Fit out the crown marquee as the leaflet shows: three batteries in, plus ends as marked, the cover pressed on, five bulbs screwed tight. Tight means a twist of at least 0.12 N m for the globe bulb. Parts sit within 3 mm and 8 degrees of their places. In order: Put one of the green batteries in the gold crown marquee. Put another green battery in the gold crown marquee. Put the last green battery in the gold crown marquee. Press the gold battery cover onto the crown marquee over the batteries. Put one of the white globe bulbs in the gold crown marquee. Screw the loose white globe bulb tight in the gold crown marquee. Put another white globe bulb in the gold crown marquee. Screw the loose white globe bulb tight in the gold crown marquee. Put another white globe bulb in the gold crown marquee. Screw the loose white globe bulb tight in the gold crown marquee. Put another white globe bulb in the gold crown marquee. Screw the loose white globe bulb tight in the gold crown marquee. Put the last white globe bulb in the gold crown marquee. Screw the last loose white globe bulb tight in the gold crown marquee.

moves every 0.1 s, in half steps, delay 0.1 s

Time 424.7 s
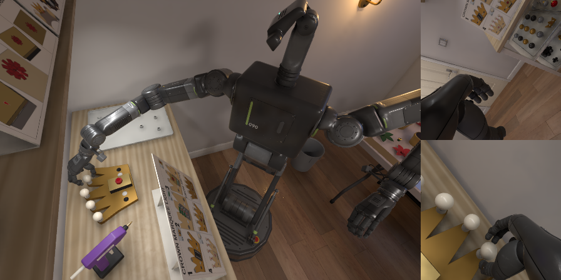C549 R376710373499600499425498434037t515521625i524572626m506573626r490540566l479539560e447652446 L642684316504589455594511531060t515491624i521416625m504416625r488415622l473416611e680572367

R498500501i500493500
R496500501t500502500i500493500m500494500
R496500501502502499500i499497499m500499499
Rt500508498i499495498m500497498r500500499l500500499
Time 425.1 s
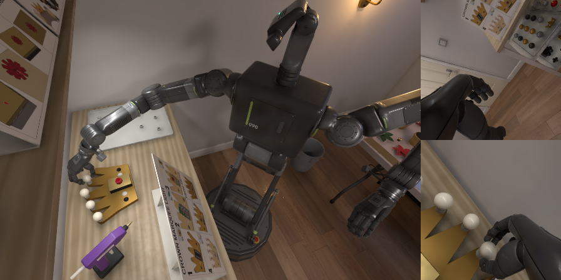C549 R375710373499600499425498434030t515523625i525567626m506568626r490540566l479539560e446652446 L642684316504589455594511531060t515491624i521416625m504416625r488415622l473416611e680572367

R498500501502504499500t501516496i498493497m500495497r500500497l501500497
R497498499500520500500t501519495i498490498m500492498
R497498499500538500500i498490498r500500497l501501497
R497498497500544500500r500500497
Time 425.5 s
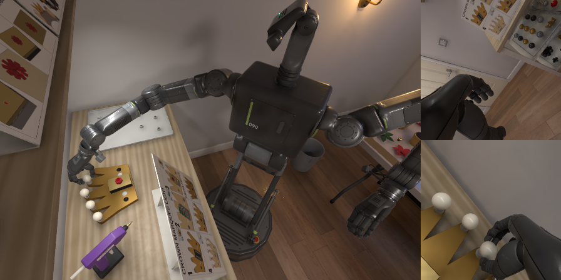C549 R375710373499600499419499442027t515525624i524566626m506567625r490540563l479539557e447653445 L642684316504589455594511531060t515491624i521416625m504416625r488415622l473416611e680572367

R497498499500540500500l500500498
R497498499501538502500r500500497l500500498
R497498499501538502500
R497498499500538500500r500501497l500501498
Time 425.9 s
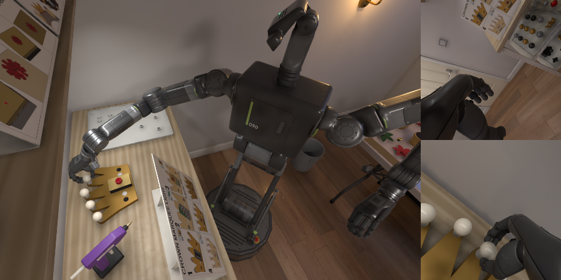C549 R375710373499600499405499468027t515524624i524566626m507567625r490540560l479540554e448656443 L642685316504589455594511531060t515491624i521416625m504416625r488415622l473416611e680572367

R497498499500536500500
R499500498500536500500
R499500498500536500500i499491497r500501499l500501498
R501498497502538499500
